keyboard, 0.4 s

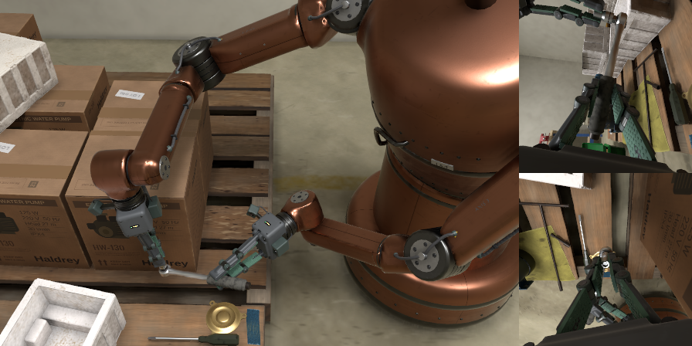R -237 937 672, 17 98 -5, -18 8 98, 13. L -91 971 639, -75 12 -66, 16 99 -1, 25. Camera 1172, 0 71 71, 100 1 0

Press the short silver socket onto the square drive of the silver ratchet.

R> d1 f3 x12 L> x25
